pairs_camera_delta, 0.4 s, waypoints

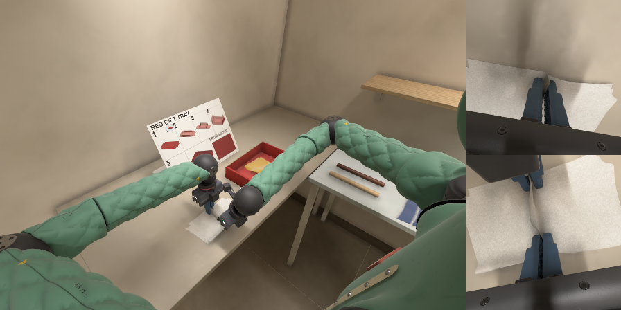R -29 247 833, -36 53 76, 68 -41 61, 2. L -91 213 881, 1 84 55, 69 -41 60, 5. Base. Camera 701, 3 -82 -58

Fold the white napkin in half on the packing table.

R: position x=+0 y=+1 z=+0 rotation rx=+0.0 ry=+0.1 rz=-0.4 grip=-1 | L: position x=-1 y=+2 z=+0 rotation rx=-0.1 ry=+0.0 rz=+0.3 grip=-5 | base forward=+0 left=+0 turn_left=+0.0
